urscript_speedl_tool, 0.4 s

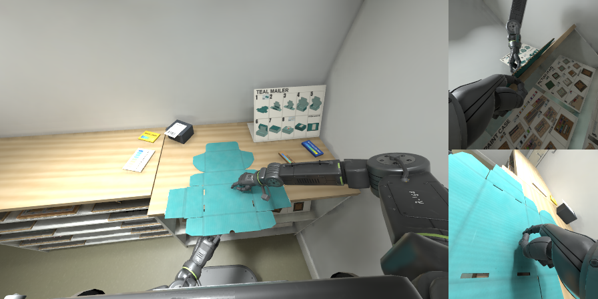R 90 641 326, -2 100 1, -91 -2 41, 0, tips 27 65 79, 24 93 102, 5 33 54, -8 32 49, -18 32 46. L -40 694 125, 28 82 50, -40 57 -71, 0, tips 28 -66 80, 24 -91 102, 5 -34 54, -9 -31 49, -19 -31 45. Base. Head -3 48. Camera 1510, 0 74 67, 100 0 0

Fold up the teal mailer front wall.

speedl(in_tool([0.001, 0.001, 0.001, 0.00, 0.01, 0.00]), a=5) # right
rq_move(255) # right
set_thumb([0.000, 0.000, 0.000]) # right
set_index([0.000, -0.003, 0.001]) # right
set_middle([0.000, 0.000, 0.000]) # right
set_ring([0.000, 0.000, 0.000]) # right
set_little([0.000, 0.000, 0.000]) # right
speedl(in_tool([-0.004, -0.038, -0.046, 0.00, 0.00, 0.00]), a=5) # left
rq_move(255) # left
set_thumb([0.000, 0.000, 0.000]) # left
set_index([0.001, -0.006, -0.002]) # left
set_middle([0.000, 0.000, 0.000]) # left
set_ring([0.000, 0.000, 0.000]) # left
set_little([0.000, 0.000, 0.000]) # left
set_base([0.000, 0.000, 0.000])
set_head([0.00, 0.00])
